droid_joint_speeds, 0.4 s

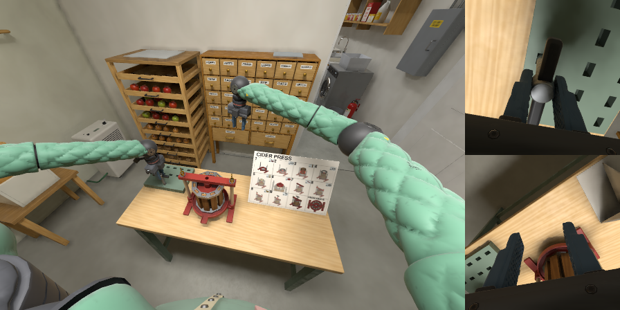R joints 81 12 -77 77 -102 98 85, 869 111 353, 0 0 -100, -38 -93 0, 45. L joints 79 74 -106 105 78 -65 -56, 654 530 108, 0 0 -100, 100 -2 0, 23. Torso joints 837. Camera 148 21 803, 73 12 -67, 17 -99 0

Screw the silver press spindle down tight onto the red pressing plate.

[0.00, 0.00, 0.00, 0.00, 0.00, 0.00, 0.00, 0.59, 0.03, 0.03, 0.03, 0.04, 0.02, -0.06, 0.00, 0.99, 0.000]
